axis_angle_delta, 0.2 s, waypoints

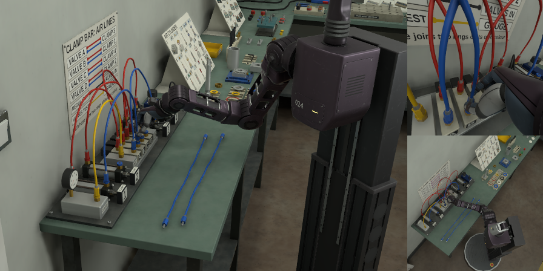R 389 -498 107, 50 -3 -86, -5 -100 1, 7, tips 15 26 104, 15 53 105, 6 38 53, -8 35 48, -17 32 45. Base. Camera 1131 990 924, -50 -74 -45, -84 55 3

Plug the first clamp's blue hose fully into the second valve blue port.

position: 0.0 0.0 0.0; rotation: 0.14 0.99 -0.03 0.4; gripper: 0.6; thumb: 0.0 0.1 0.0; index: 0.0 0.0 0.0; middle: 0.0 0.0 0.0; ring: 0.0 0.0 0.0; little: 0.0 0.0 0.0
base: 0.0 0.0 0.0
